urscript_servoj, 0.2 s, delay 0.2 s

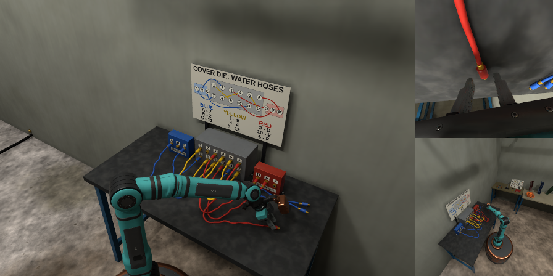R joints 60 -5 116 -25 41 45, 321 -577 37, 0 -57 -82, 100 1 0, 36. Base. Camera -718 -495 1220, 80 19 -57, 22 -97 0
servoj([1.0475, -0.0950, 2.0310, -0.4450, 0.7118, 0.7787])
rq_move(173)
set_base([0.000, 0.000, 0.0000])

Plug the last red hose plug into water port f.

servoj([1.0483, -0.0833, 2.0578, -0.4701, 0.6735, 0.8171])
set_base([0.000, 0.000, 0.0003])
